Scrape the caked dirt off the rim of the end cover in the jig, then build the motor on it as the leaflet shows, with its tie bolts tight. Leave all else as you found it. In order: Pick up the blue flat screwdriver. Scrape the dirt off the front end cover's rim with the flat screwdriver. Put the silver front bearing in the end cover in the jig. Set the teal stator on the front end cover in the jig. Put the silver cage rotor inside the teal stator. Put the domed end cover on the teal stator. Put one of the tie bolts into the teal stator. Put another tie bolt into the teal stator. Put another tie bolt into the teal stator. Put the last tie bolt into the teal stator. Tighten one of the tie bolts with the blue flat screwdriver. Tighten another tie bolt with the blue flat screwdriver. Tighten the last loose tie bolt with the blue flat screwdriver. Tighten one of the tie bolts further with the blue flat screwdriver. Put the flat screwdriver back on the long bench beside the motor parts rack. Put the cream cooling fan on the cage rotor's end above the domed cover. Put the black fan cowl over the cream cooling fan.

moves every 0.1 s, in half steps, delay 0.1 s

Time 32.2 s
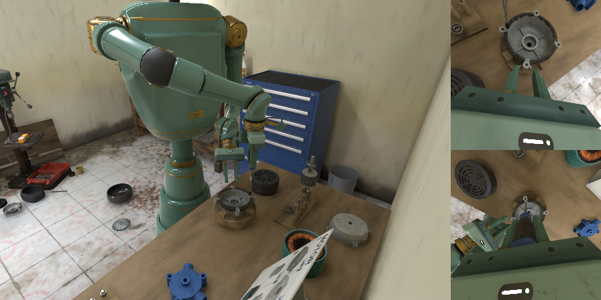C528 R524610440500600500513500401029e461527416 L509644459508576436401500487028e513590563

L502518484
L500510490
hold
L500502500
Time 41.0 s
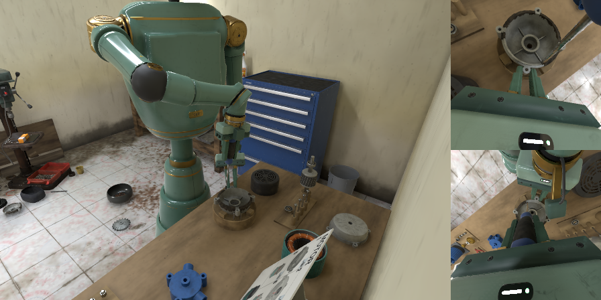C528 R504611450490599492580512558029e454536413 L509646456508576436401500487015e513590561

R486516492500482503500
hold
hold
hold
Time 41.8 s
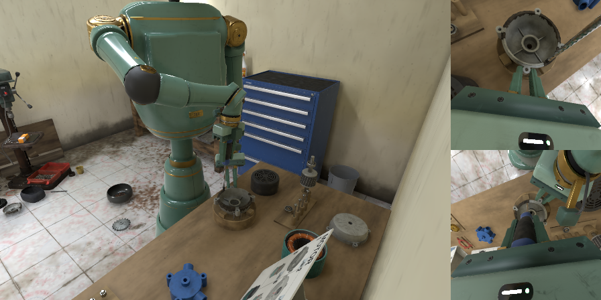C528 R501611449494600493564509576029e450538411 L509646456508576436401500487015e513591561

R482514480494466505500
R480514476491466506500
R482514474490468507500
R489514485496466505500
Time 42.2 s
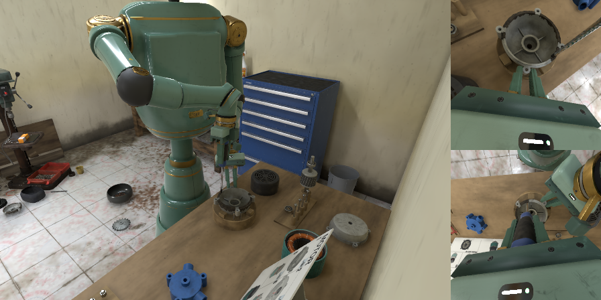C528 R499611445495599489543512590029e447538409 L509646456508576436401500487015e513590561

R490514483499466502500
R491514486500468500500
R493514485497480500500
hold
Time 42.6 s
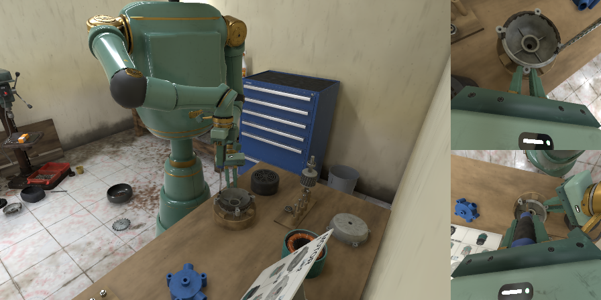C528 R498611443498600490523510597029e443539407 L509646456508576436401500487015e513590561

R495514489
hold
R495514489493498503500
R495514484492486504500
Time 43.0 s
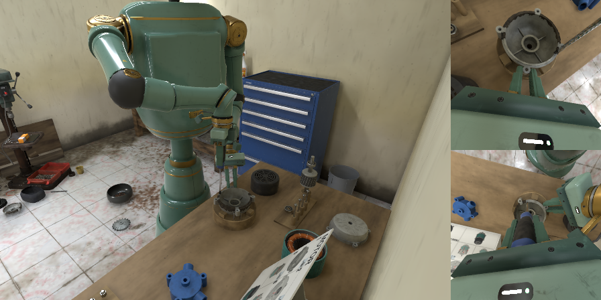C528 R498611443499600491522509597029e443539407 L509646456508576436401500487015e513591561

R494514478492474504500
R493514473490468503500
R492514470489466502500
R495514476492466501500
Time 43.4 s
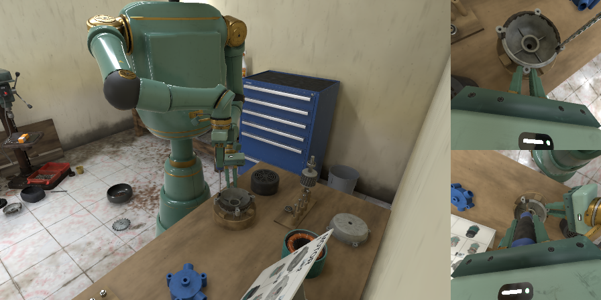C528 R497611439501599488500512599029e440539406 L509646456508576436401500487015e513590561

R497514483497468500500
R498514486502466501500
R500514480499466502500
R501514478496468499500
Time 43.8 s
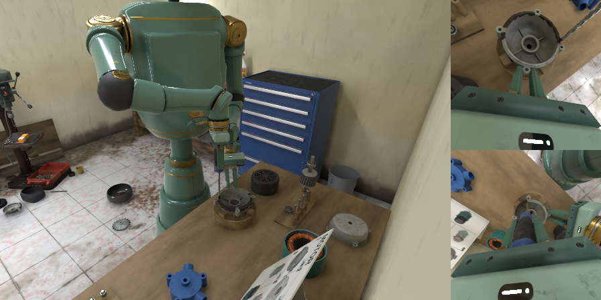C528 R497611437503600491475510596029e437539404 L509646456508576436401500487015e513590561

R503514475494470498500
R504514478490480497500
hold
hold
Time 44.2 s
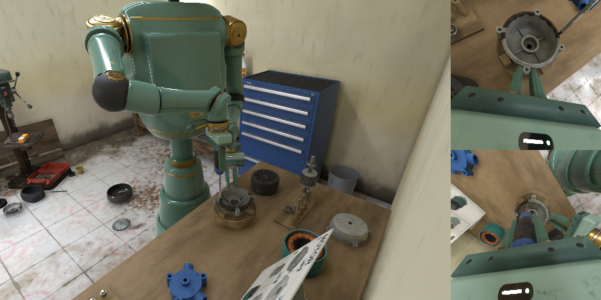C528 R497611433506599488461514591029e435539404 L509646456508576436401500487015e513590561

hold
R495510506
R492508514
R493500517
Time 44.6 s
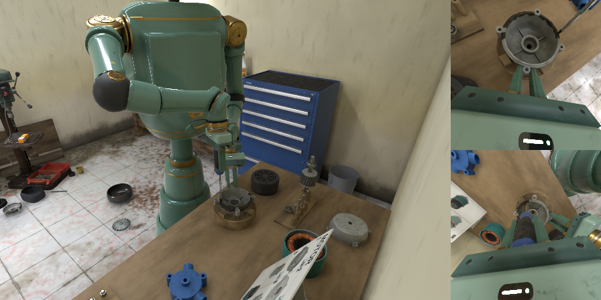C528 R497611435506599487461515591029e435539404 L509646456508576436401500487015e513590561

R494490515
R499466509
R504450505502504501500
R503462502500518500500
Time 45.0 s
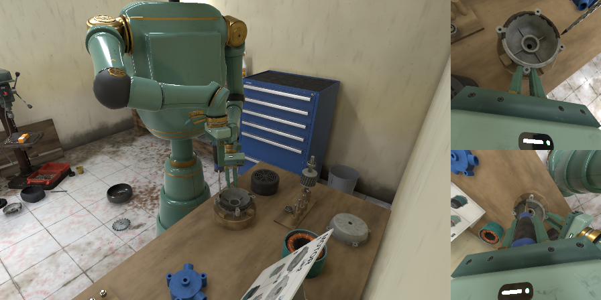C528 R496606437505599488461513591029e436537403 L509646456508576436401500487015e513590561

R502484501500532500500
R502496501500536500500
R502498501500538500500
R502498501500538500500
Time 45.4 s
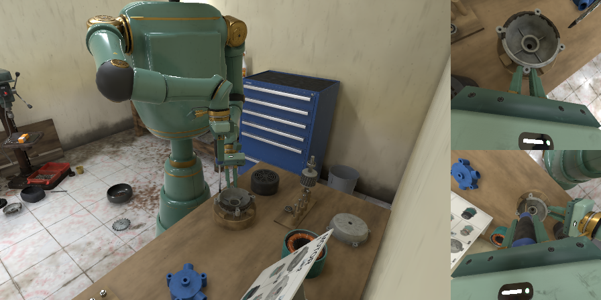C528 R497603437502599487487513598029e439532403 L509646456508576436401500487015e513590561

R503500502500536500500
R503500502500536500500
R502498504500536500500
R505498504500538500500
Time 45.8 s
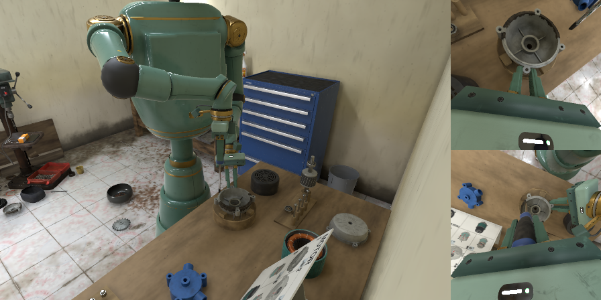C528 R497603438499599487512513598029e441531404 L509646456508576436401500487015e513590561

R505500504500538500500
R502500504500536500500
R502498504500536500500
R504498505500536500500
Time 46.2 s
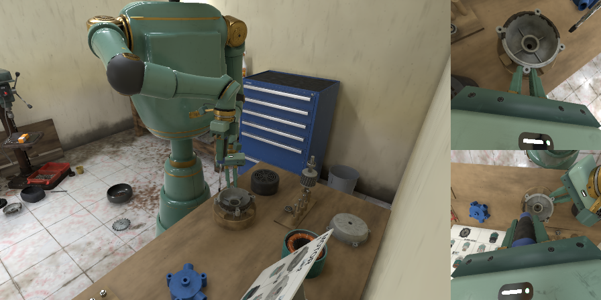C528 R498603439495599488543513589029e445529405 L509646456508576436401500487015e513590561

R504498505500536500500
R504498505500538500500
R504500505500536500500
R503500502500536500500
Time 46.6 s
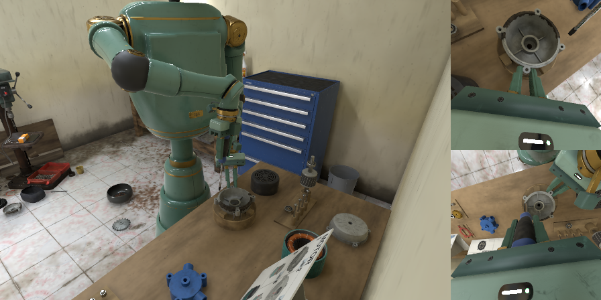C528 R499603440492599490566513574029e447527406 L509646456508576436401500487015e513590561

R503498502500536500500
R504498505500536500500
R504498505500538500500
R504498505500538500500
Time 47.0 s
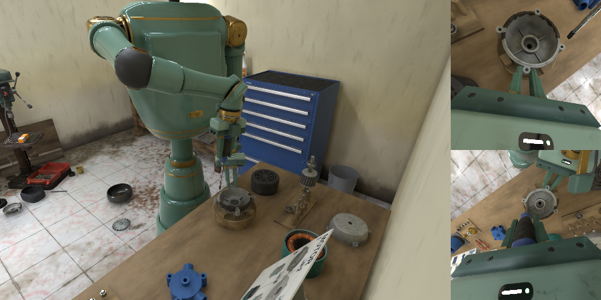C528 R500603441489599493585513552029e449526407 L509646456508576436401500487015e513590561

R504500505500536500500
R504500505500536500500
R504498505500536500500
R505498504500536500500
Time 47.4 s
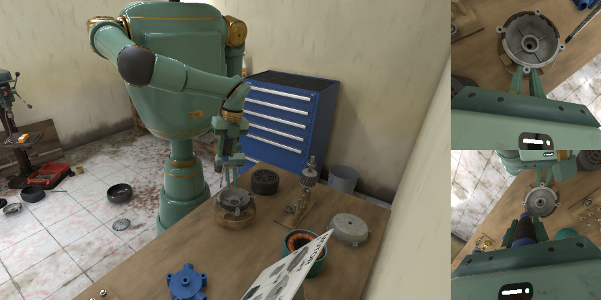C528 R501603442488599496596513526029e451524408 L509646456508576436401499487015e513590561

R505500504500536500500
R504500505500538500500
R504498505500536500500
R504498505500536500500
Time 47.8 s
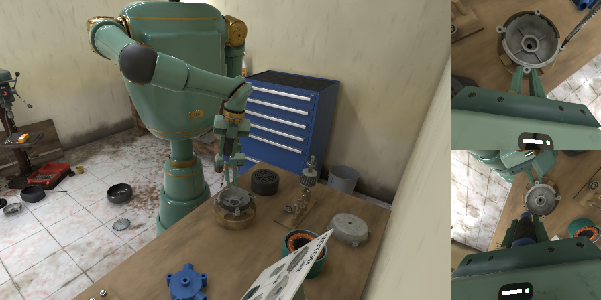C528 R502603443487599500599513498029e451523408 L509646456508576436401499487015e513590561

R505500504500538500500
R505500504500538500500
R504498505500536500500
R504498505500536500500
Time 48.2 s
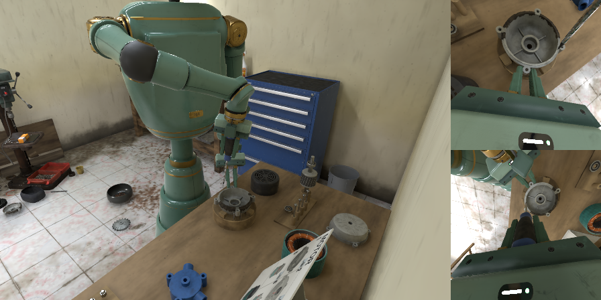C528 R504603444487599504594513470029e452522409 L509646456508576436401499487015e513590561

R506498505500536500500
R506498505500536500500
R506500505501538498500
R505500504500536500500
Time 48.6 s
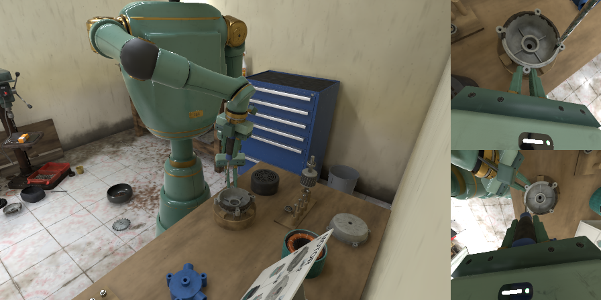C528 R505603445489599507582513444029e452521409 L509646456508576436401499487015e513590561

R505498504500536500500
R505498504500536500500
R504498505500536500500
R505498504500536500500
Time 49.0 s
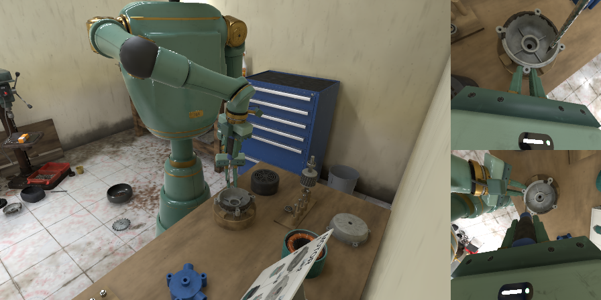C528 R506603445491599509566513426029e452520409 L509646456508576436401499487015e513590561

R506498505500538500500
R506500505500538500500
R506500505500536500500
R505498504501536498500
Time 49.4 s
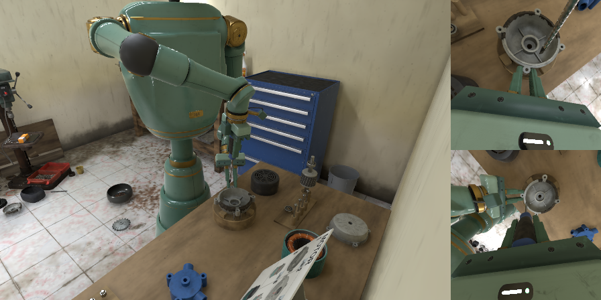C528 R508603446495599512539513409029e453519409 L509646456508576436401499487015e513590561

R505498504501534498500
R503498502500520500500
hold
hold
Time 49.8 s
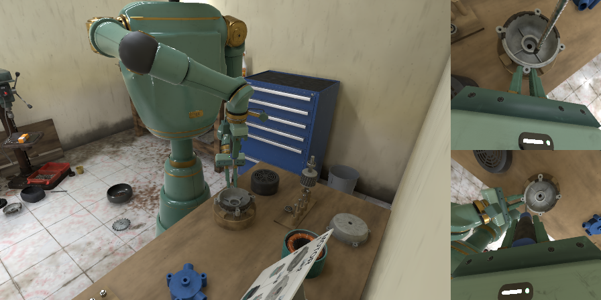C528 R509603447497599513524513404029e452518408 L509646456508576436401499487015e513590561

R502500501500516500500
R503500502500532500500
R505500504500538500500
R506500505500538500500
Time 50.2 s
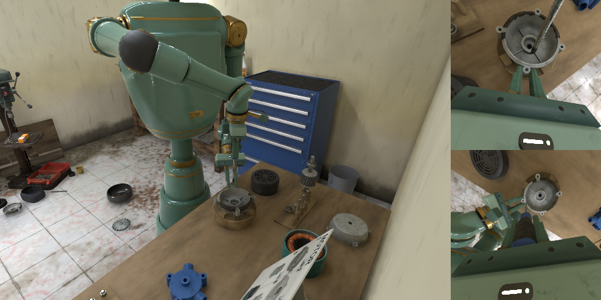C528 R510603447499599513504513401029e453517408 L509646456508576436401500487015e513590561

R506498505500536500500
R506498502500536500500
R506498502500538500500
R506498502500538500500
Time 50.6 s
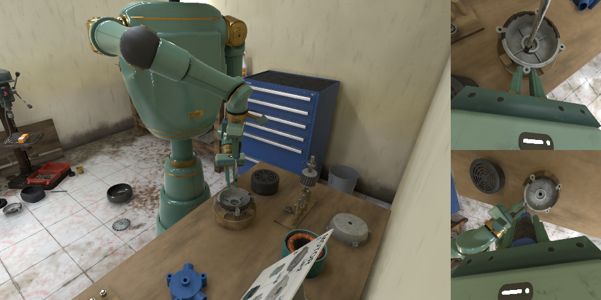C528 R511603447503599512476513404029e453515409 L509646456508576436401500487015e513590561

R505498504500536500500
R505498504501536498500
R506498502500536500500e508484506
R506500502500536500500 Le504502501
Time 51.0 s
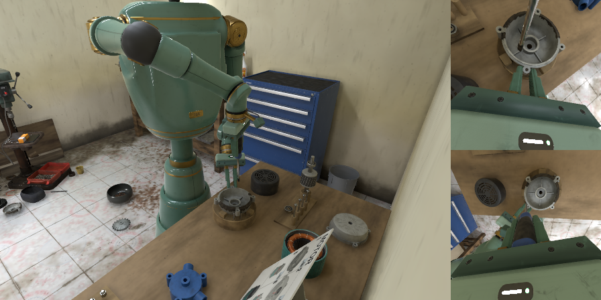C528 R513603448506599512453513413029e454513409 L509646456508576436401499487015e513590561

R505500504500536500500
R506498502500538500500
R505500504500536500500
R506498502500536500500
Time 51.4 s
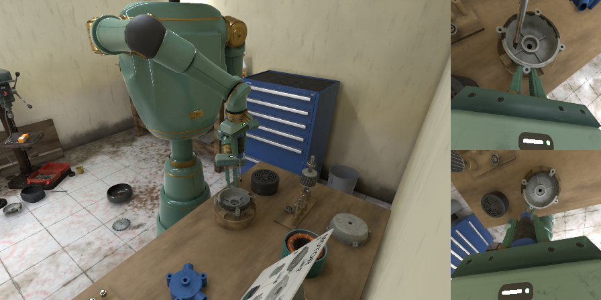C528 R514603448509599509428513432029e457509412 L509646456508576436401500487015e513591561

R506498502500536500500
R503498502500536500500
R503498502500538500500
R506498502498538499500
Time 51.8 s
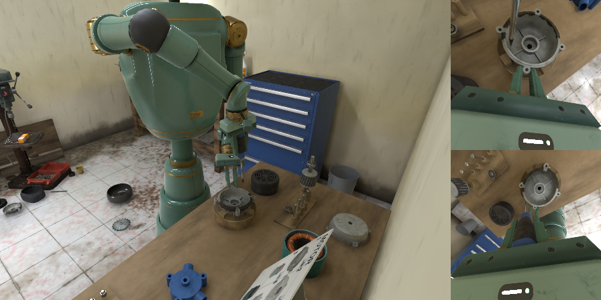C528 R515603448511599506411513455029e459506414 L509646456508576436401500487015e513591561

R506500502500536500500
R505498504500536500500
R504498501500536500500
R504498501500536500500
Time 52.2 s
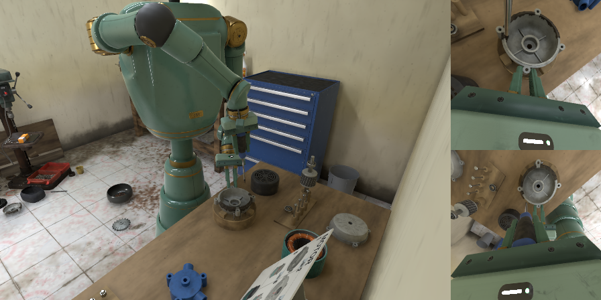C528 R516603449512599503402513482029e461503417 L509646456508576436401500487015e513591561

R506498502500538500500
R505498504498538499500
R503500502498536499500
R503498502500536500500
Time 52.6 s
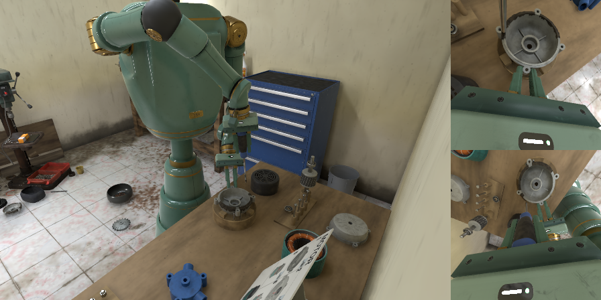C528 R518603449513599498401513510029e465500421 L509646456508576436401500487015e513591561

R503498502500536500500
R503500502500536500500
R505500504500536500500e524470542
R505498504500536500500e539444580
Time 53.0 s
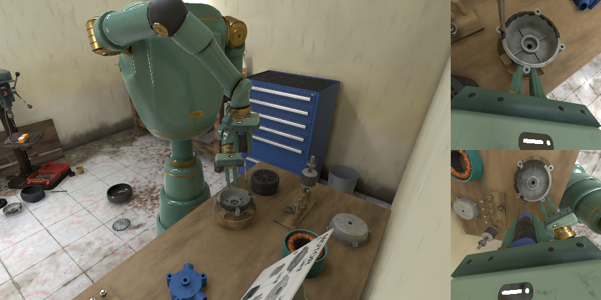C528 R518603449512599495408513537029e468496427 L509646456508576436401500487015e513591561

R503498502500538500500e539444593
R506496499500534500500e523468564
R504496495502520501500
R500498497502506501500
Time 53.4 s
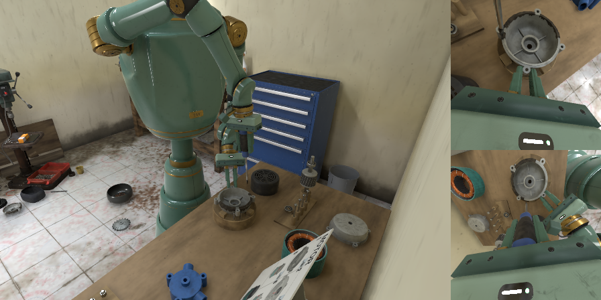C528 R519603449510599493419512558029e474489440 L509646456508576436401500487015e513591561

hold
hold
R497498500499488502500
R492500497498476503500e488508472
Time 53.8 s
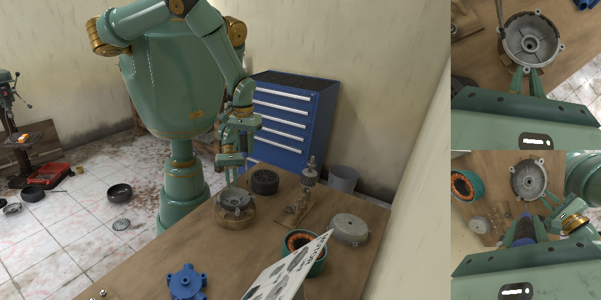C528 R519603449510599493417512555029e474489439 L509646456508576436401500487015e514591561

R485502494498462503500e479522448
R479504492496450505500e470536432
R477504491495444506500e464546427
R478504489495440506500e464550434
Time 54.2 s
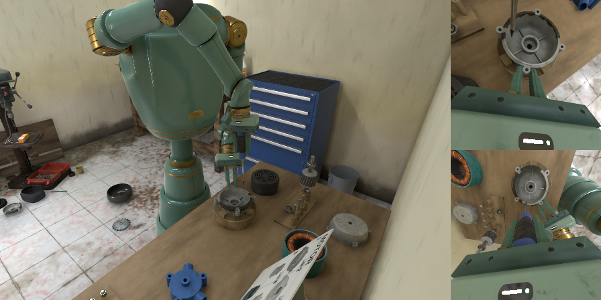C528 R515603448508599494403509522029e467497425 L509646456508576436401500487015e513591561

R477504491494440508500e471536454
R479502492494442508500e482520474
R479504492495440506500e484510481
R477504491495440506500
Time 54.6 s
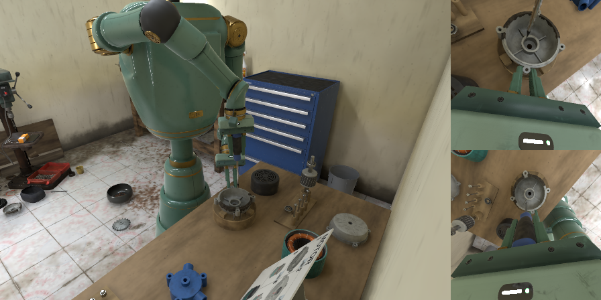C528 R511604446506600493403504476029e462502418 L509646456508576436401500487015e513591561

R477504491494440508500
R477502491494440508500
R479502492494440508500
R478504489494440508500
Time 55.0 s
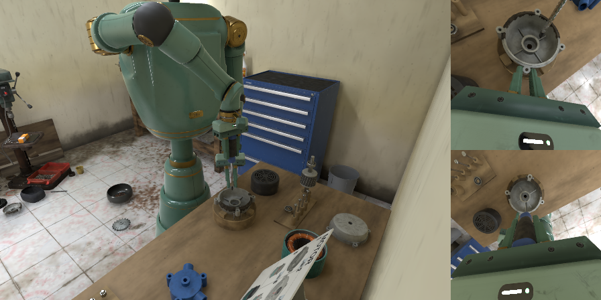C528 R506605444504600491424497435029e459504415 L509646456508576436401500487015e513591561

R478504489497440508500
R479502492497440508500
R480502493494440508500
R481502492494440508500
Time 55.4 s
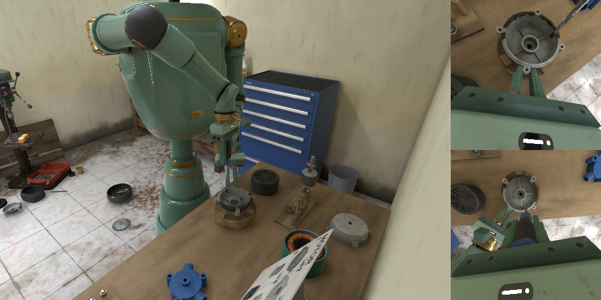C528 R501606442503599489462491408029e456505412 L509646456508576436401500487015e513591561

R484502491495440506500
R486502492495440506500
R488502496495444506500
R490504497495450506500
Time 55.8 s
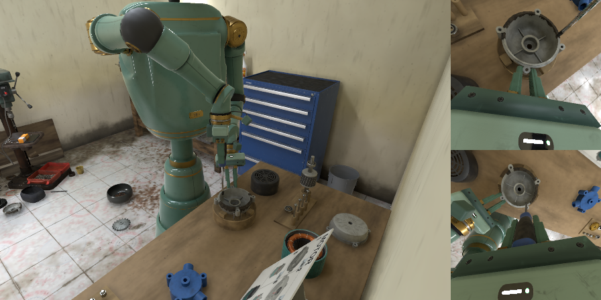C528 R498607440503599487507487401029e454507410 L509646456508576436401500487015e513591561

R486510495496470505500
R483518493
R488516496
R496512499
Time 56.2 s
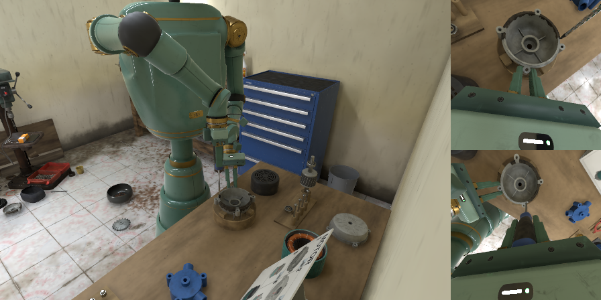C528 R495610439503599486521486403029e453509409 L509646456508576436401500487015e513591561

R500508500
R500508500e495516496
R500508500e489522492 Le500500500
R500510497501500498500e489524492
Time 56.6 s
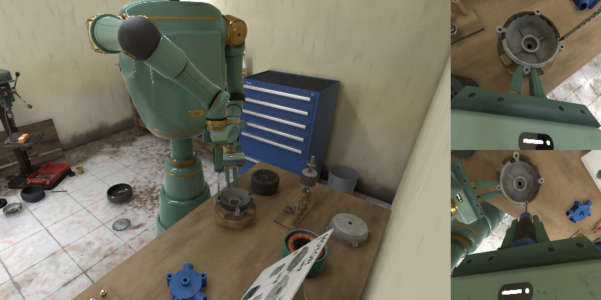C528 R495611439502599485521485403029e452511409 L509646456508576436401500487015e513590561

R499512494 L500500500500500500500e500506503
R500512493
hold
R502512494
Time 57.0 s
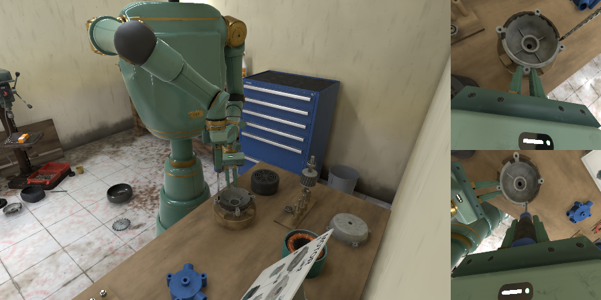C528 R495611439503599486521486403029e451513407 L509646456509576436401500487015e513591561

hold
hold
R500512493
R503512490498498499500
R504512481498486499500
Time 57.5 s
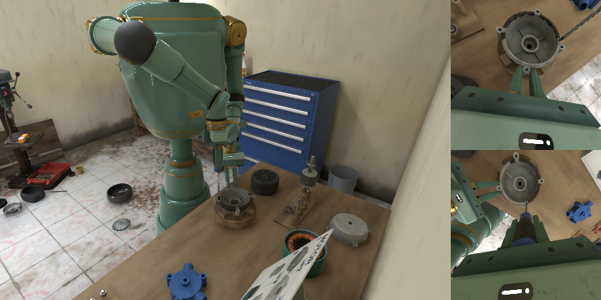C528 R495611439503599487521486403029e451513407 L509646456509576436401500487015e513591561

R504512474498474499500
R504512471497468498500
R507514470492468497500
R510514470490468497500
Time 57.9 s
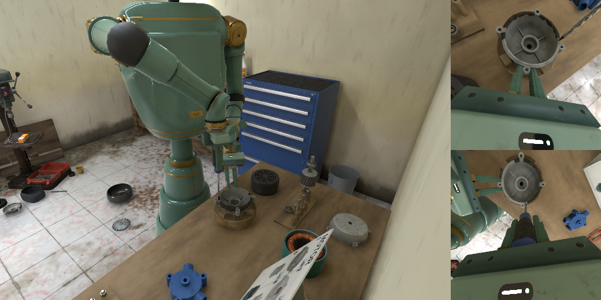C528 R496611435505599490540489409029e447513405 L509646456509576436401500487015e513591561

R509514474494466498500
R511514471492466497500
R512514469491466496500
R516514467490468493500
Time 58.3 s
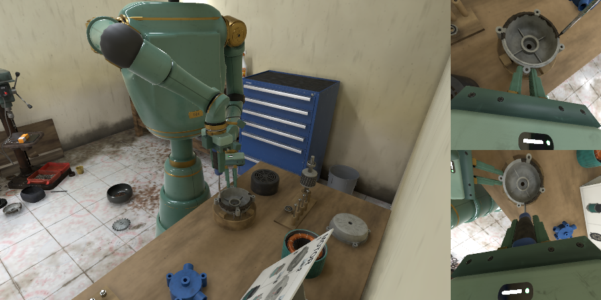C528 R496611433506600494562491422029e444514403 L509646456509576436401500487015e513591561

R518514468489470492500
R516516475486480492500
R512516479486494492500
hold
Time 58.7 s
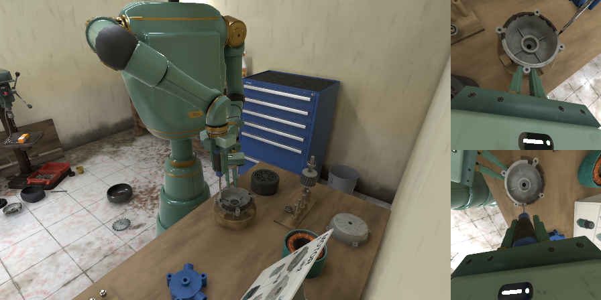C528 R498611431507600496575492434030e443515403 L509646456509576436401500487015e513591561

R510516480
R510516480489498492500
R515514476489486492500
R522514474487474491500
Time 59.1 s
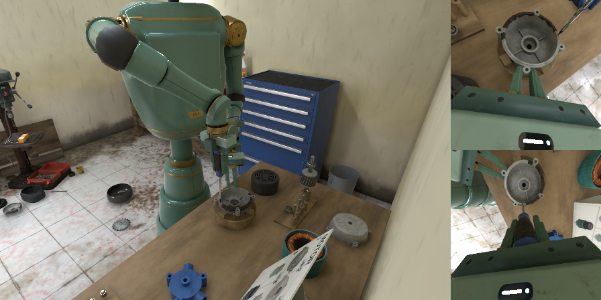C528 R498611431508600497576492436030e442515402 L509646456509576436401500487015e513591561

R521514478489470492500
R511514488498468499500
R513514489500468500500
R515514489500468500500
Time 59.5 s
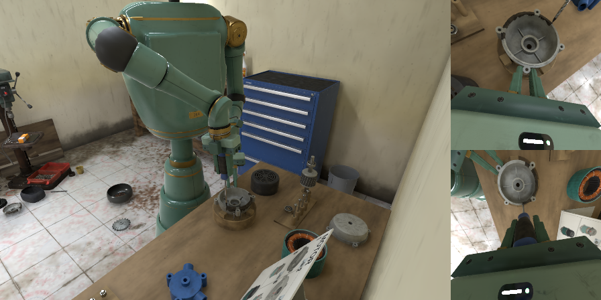C528 R502611426513599495589486456030e442516402 L509646456508576436401500487015e514591561

R518514488497466498500
R521514488496466495500
R525514486496468492500
R528514486495468489500
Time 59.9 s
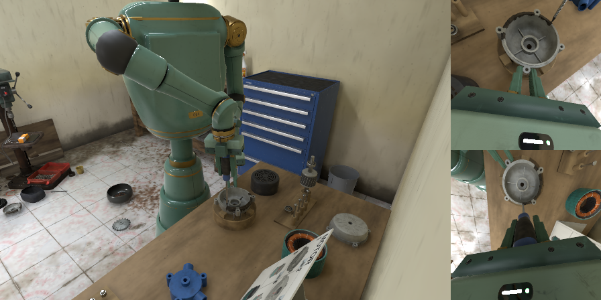C528 R503611425509600500597491479030e443518403 L509646456508576436401500487015e513591561

R529514487495468486500
R515514496498468496500e503512502
R508512499500480500500
hold
